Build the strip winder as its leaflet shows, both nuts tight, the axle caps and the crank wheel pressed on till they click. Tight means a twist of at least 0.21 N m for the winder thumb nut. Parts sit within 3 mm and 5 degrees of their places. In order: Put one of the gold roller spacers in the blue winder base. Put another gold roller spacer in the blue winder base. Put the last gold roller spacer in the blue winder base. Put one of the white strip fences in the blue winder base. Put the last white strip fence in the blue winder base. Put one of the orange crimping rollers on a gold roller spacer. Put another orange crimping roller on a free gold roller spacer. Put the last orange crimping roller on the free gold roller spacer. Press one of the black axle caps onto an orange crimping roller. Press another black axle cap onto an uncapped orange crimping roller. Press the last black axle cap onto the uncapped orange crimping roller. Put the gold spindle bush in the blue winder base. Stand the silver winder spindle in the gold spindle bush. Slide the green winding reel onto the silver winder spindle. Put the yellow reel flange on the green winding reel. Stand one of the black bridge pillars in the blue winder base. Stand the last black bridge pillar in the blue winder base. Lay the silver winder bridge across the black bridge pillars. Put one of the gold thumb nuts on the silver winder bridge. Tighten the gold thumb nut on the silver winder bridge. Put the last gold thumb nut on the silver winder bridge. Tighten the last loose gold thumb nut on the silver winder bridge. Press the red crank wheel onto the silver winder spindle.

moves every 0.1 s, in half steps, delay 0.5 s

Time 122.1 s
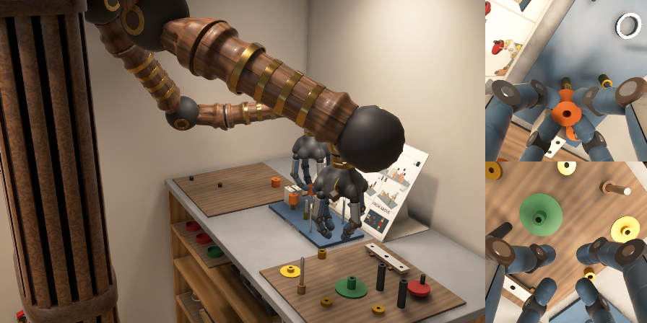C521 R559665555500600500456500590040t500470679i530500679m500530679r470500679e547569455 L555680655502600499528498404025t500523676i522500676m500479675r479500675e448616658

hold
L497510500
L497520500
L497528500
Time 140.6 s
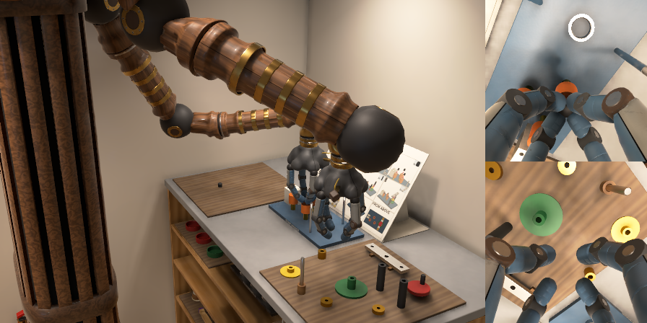C521 R559665555500600500456500590040t500470679i530500679m500530679r470500679e547569455 L549683641500600501520501402010t500514678i514500678m500485678r485500678e445620653

hold
L497510500m501522486
L497504500t500484490i477500485r522499486
L496502502m501523486
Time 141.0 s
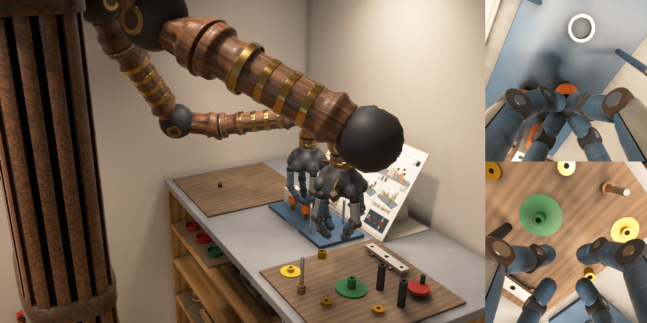C521 R558665555500600500456500590040t500470679i530500679m500530679r470500679e547569455 L548684641500600501520501402010t500514678i514501678m500485678r485501677e445620652

hold
hold
L497502500t500492495i488500493m500512493r512500493
L497500500t500501500i499500500m500501500r501500500
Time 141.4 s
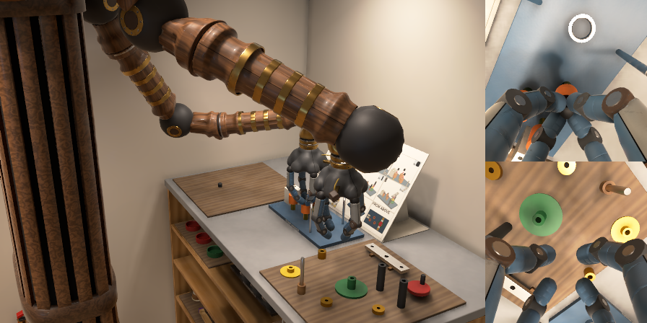C521 R559665555500600500456500590040t500470679i530500679m500530679r470500679e547569455 L549684641500600501520501402009t500514678i514500678m499486678r485501678e445620653

Li501500500m500499500r499500500
Lt500501500i501500500m500499500r499500500
Lt500501499i502500499m500498499r498500499
Lt500502499i502500499m500498499r498500499
Lt500510500i510500500m500490500r490500500
L497496500i510499501m501489501r490499501
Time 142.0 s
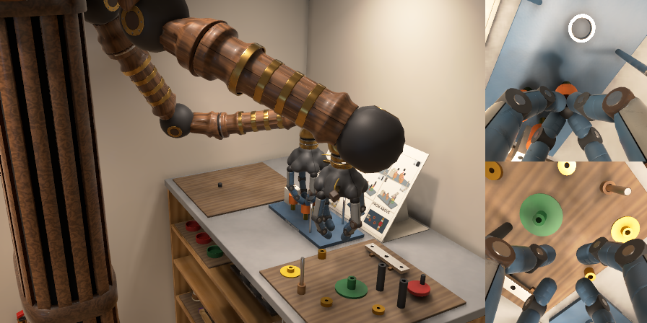C521 R559665555500600500456500590040t500470679i530500679m500530679r470500679e547569455 L549684641500600501520501402012t500516679i515501678m499484679r484501678e445620653

L496486502m501492501r494499501
L495476503
L486464512r500500501
L474458523
L452470544
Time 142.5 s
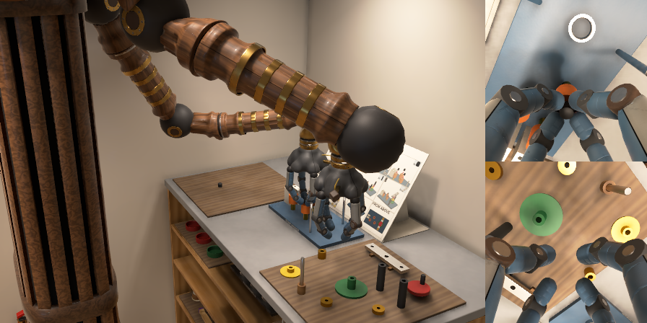C521 R559665555500600500456500590040t500470679i530500679m500530679r470500679e547569455 L549684641500600501520501402020t500520678i518501677m499481678r480501677e445620653

L433484562e447514512
L424496573e440516508
L422504576e439518500
L421510573e441520491
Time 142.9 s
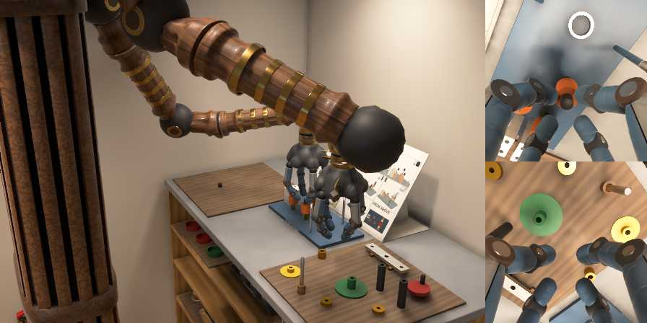C521 R559665555500600500456500590040t500470679i530500679m500530679r470500679e547569455 L548679642500600501520501402034t500527678i526500679m500473679r473500678e444620654

L423512574e445518489
L423514574e449514487
L420514574e453512485
L421514573
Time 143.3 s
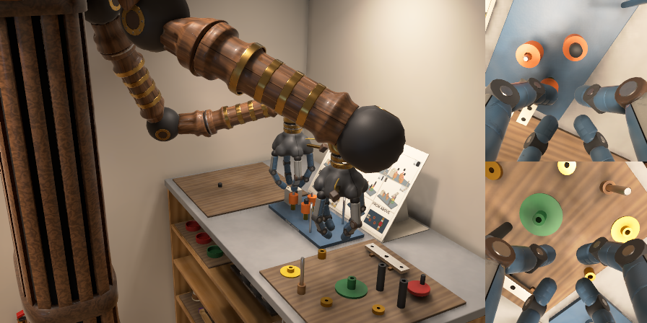C521 R559665555500600500456500590040t500470679i530500679m500530679r470500679e547569455 L535675654501600501520501402034t500527678i526500679m500473679r473500679e432624654

L421514573
L421512573
L421512573e469504491
L421514573e470502499
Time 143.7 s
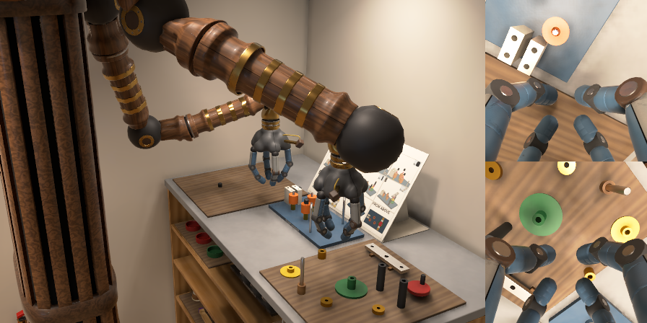C521 R559665555500600500456500590040t500470679i530500679m500530679r470500679e547569455 L519677670501600501520501402034t500527678i526500679m500473679r473500679e418629650

L421514573e474500500
L423516571e478500503
L428518568e479498507
L441522555e484498508
